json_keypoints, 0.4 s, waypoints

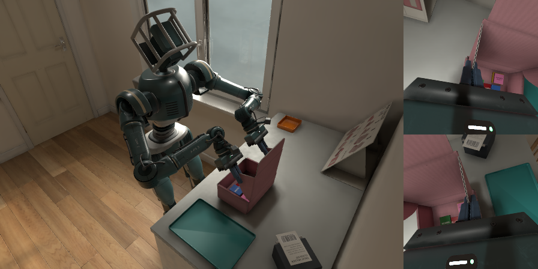R 533 -99 172, 64 -4 -77, -6 -100 1, 2. L 538 111 173, 66 1 -75, 2 -100 0, 2. Base. Camera 905 -724 920, -55 60 -59, 76 65 -4
{"right": {"points": [456.5, -93.5, 264.3, 533.8, -87.9, 172.0, 532.6, -109.8, 172.3]}, "left": {"points": [459.6, 109.3, 263.7, 538.6, 99.7, 173.2, 538.1, 121.7, 173.1]}, "base": [0.0, 0.0, 0.000]}

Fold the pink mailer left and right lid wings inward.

{"right": {"points": [409.9, -77.9, 221.5, 510.1, -81.5, 154.8, 507.0, -101.4, 154.3]}, "left": {"points": [413.7, 95.2, 220.2, 513.8, 94.4, 153.2, 511.4, 114.5, 152.5]}, "base": [-0.1, 0.2, 0.000]}
